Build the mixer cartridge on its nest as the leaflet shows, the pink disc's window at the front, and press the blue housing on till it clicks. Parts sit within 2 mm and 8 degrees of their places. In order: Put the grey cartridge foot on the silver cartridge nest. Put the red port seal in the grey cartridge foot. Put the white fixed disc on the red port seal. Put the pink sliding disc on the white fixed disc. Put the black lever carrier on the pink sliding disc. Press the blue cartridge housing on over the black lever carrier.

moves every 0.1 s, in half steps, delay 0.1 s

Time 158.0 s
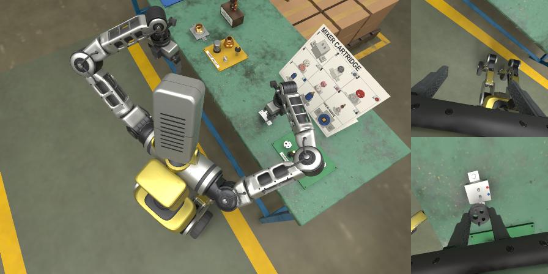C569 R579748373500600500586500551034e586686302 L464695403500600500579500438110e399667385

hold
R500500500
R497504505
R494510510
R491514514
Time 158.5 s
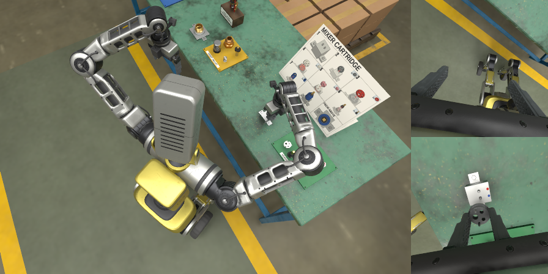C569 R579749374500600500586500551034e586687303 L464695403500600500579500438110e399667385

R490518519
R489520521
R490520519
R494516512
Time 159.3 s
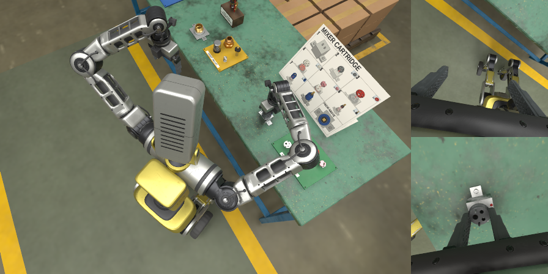C569 R576755379500600500586500551034e585689308 L464695403500600500579500438110e399667385

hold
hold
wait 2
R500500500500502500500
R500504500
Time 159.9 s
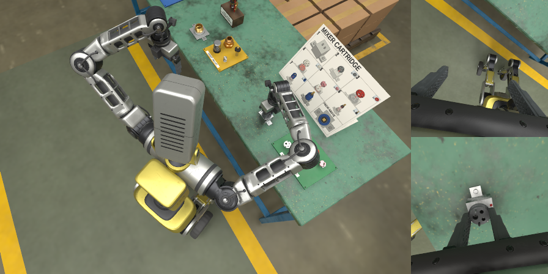C569 R576755379500600500586500550034e584688308 L464695403500600500579500438110e399667385

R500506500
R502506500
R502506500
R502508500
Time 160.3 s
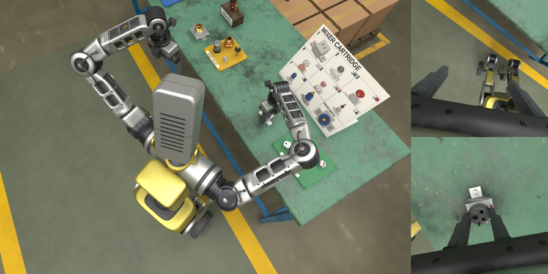C569 R576756379500600500586500550034e584689308 L464695403500600500579500438110e399667385

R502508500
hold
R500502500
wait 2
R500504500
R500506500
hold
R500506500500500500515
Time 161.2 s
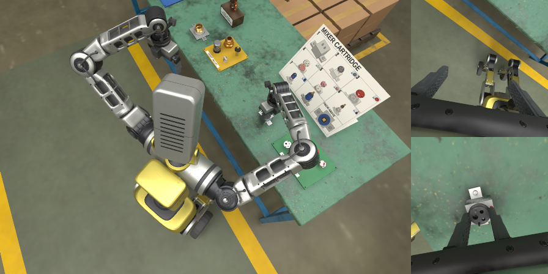C569 R576757379500600500587500550034e584689309 L464695403500600500579500438110e399667385

R500506500500500500512
hold
hold
hold
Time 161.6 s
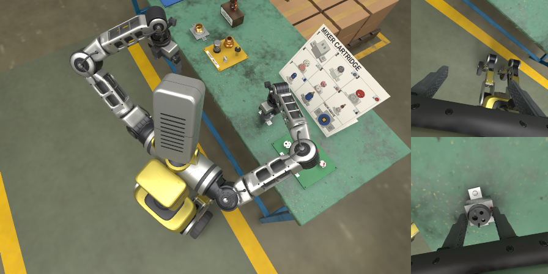C569 R576758379500600500587500550046e585690309 L464695403500600500579500438110e399667385

hold
R498486500
R500470498
R506456492500498500500
R519452483
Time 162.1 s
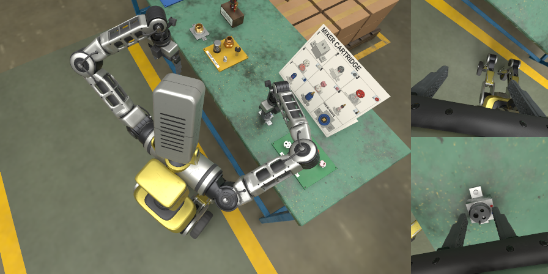C569 R576754379500600500586500550046e584688307 L464695403500600500579500438110e399667385

R529454475500496500500
R538462469500494500500
R545478463503494503500
R548492460507494504500
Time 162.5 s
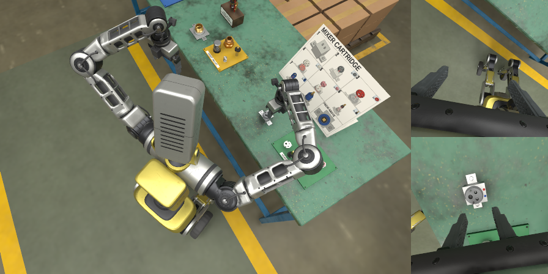C569 R583744373500600501585500553046e587686299 L464695403500600500579500438110e399667385

R548498460508496506500
R547498462508496506500
R547500462510496506500e515512449
R546502460510494506500
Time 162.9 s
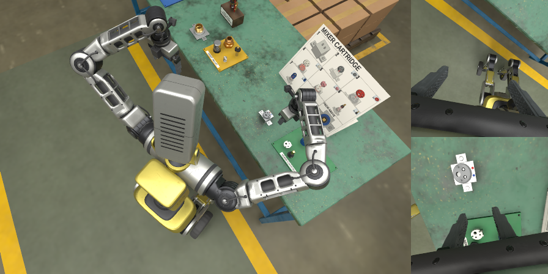C569 R594744364495600507582501557046e591690287 L464695403500600500579500438110e399667385

R546500460508494506500
R546500460508496506500
R547498462508496506500
R547498462508496506500
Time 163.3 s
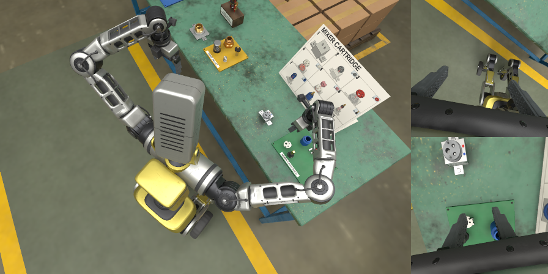C569 R604744355489598514580501560046e594694277 L464695403500600500579500438110e399667385

R546498460510496506500
R546500458510496506500
R546500460508496506500
R547502462508496506500
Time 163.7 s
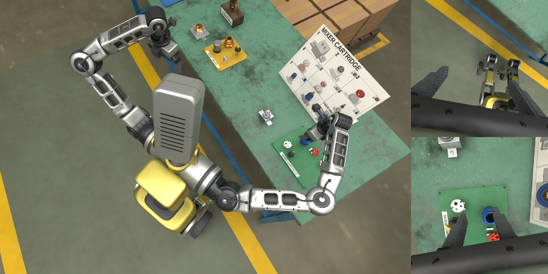C569 R615743346484597520578500562046e594699269 L464695403500600500579500438110e399667385

R549502462508494506500
R548500460510494506500e501508487
R544506461508496506500e499506488
R539516464505498505500
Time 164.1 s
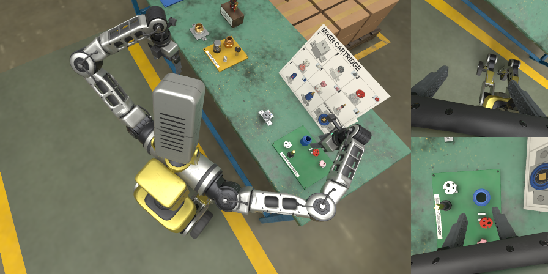C569 R625744337478594526576500566046e595701266 L464695403500600500579500438110e399667385

R532534468
R523548474
R508556490
R495558505
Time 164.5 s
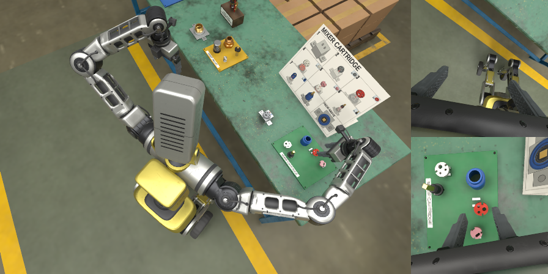C569 R631752331476593527575500566046e595706264 L464695403500600500579500438110e399667385

R492546510
R494532510
R497516505
hold
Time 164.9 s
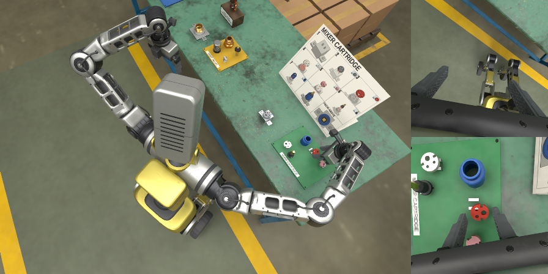C569 R630761333476593527575500566046e596708264 L464695403500600500579500438110e399667385

R500500500
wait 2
R499502502
R499504502
R499506502
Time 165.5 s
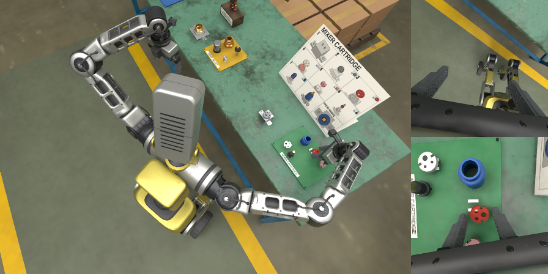C569 R630762333476593527575500566046e596708264 L464695403500600500579500438110e399667385

R499506502
hold
R500502500
R500502500500500500494
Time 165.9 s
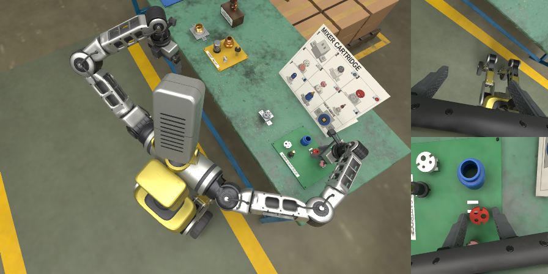C569 R629763334476593527575500566046e596708264 L464695403500600500579500438110e399667385

hold
R500500500500500500494
hold
R500500500500500500494
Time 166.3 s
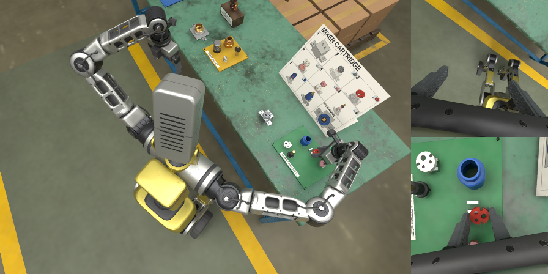C569 R629763334476593527575500566035e596708264 L464695403500600500579500438110e399667385

hold
hold
hold
R503488497500500500494
R506476492
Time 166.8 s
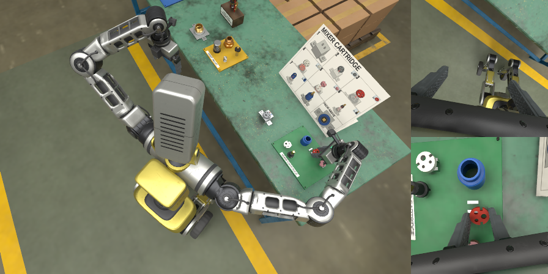C569 R630762333476593527575500566033e596708264 L464695403500600500579500438110e399667385

R508464492498506499500
R506456492491514498500
R505452495485522495500
R502454500482528494500e494466510
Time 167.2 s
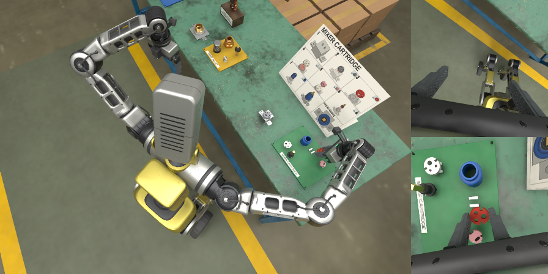C569 R631753332481595523582503558033e595705264 L464695403500600500579500438110e399667385

R499458502483530496500e495468514
R495464503483532496500
R490476511485532495500
R484488518489534496500
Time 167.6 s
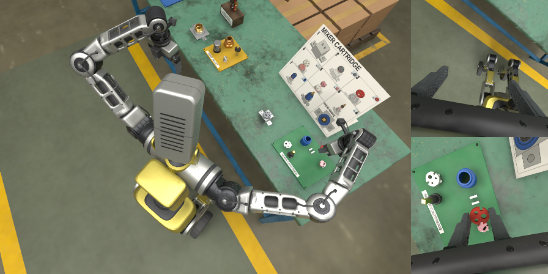C569 R630745333489598514593505536033e594699267 L464695403500600500579500438110e399667385

R480494519491536496500
R481496517489534496500
R482494519489534496500
R480494519491536496500
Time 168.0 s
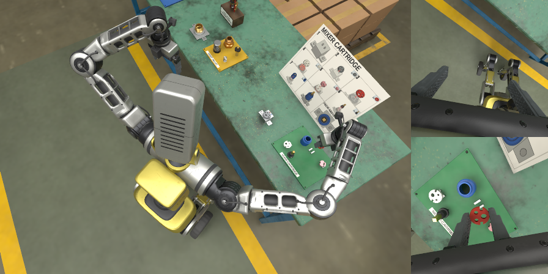C569 R626744337495599509599504509033e594696270 L464695403500600500579500438110e399667385

R480494519491536496500
R479494517491534496500
R477494518491534498500e493478522
R477496518491536498500
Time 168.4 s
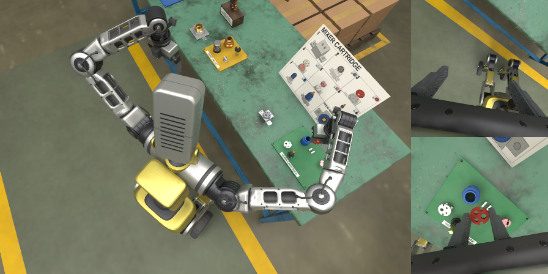C569 R621742341499600502598501482033e593692274 L464695403500600500579500438110e399667385

R476496522494536499500
R475500524498536500500
R475502524500536500500
R473500525500536500500
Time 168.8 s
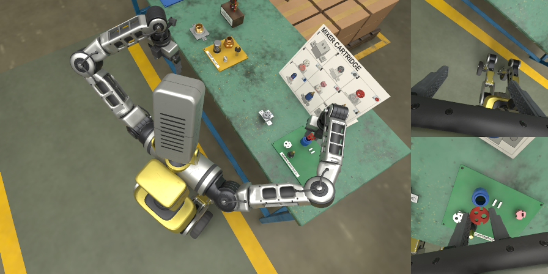C569 R616742346500600500589500455033e592690278 L464695403500600500579500438110e399667385

R473500525502538500500e501502514
R471500525502538500500e503506514
R471500523500536500500e498496517
R471500523500536500500
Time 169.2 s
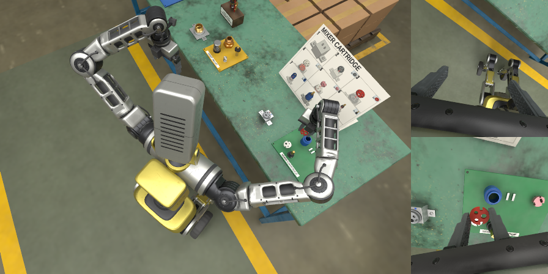C569 R609742352500600500573500432033e591689282 L464695403500600500579500438110e399667385

R473500525500536500500
R475500524500536500500
R473500525500538500500
R473498525500538500500
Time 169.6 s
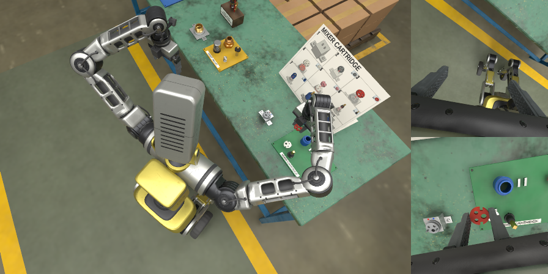C569 R603742357500600500550500414033e590687286 L464695403500600500579500438110e399667385

R473498525500536500500
R473500525500536502500
R471500525500536502500
R471500525500536500500
